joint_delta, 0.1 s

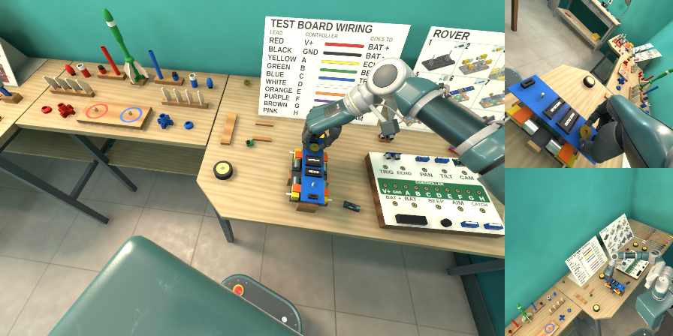R joints 79 24 -85 80 113 -72 -67, 512 55 876, 0 0 -100, -46 89 0, 10, tips 15 29 124, 15 65 125, 6 43 74, -10 40 66, -21 39 59. Torso joints 644. Base. Head 28 58. Camera 115 31 1350, 46 25 -85, 48 -88 0

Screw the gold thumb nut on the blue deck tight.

R502502498506496503509490t505538482i507463481m500500497r500500497l500500497 B500500500
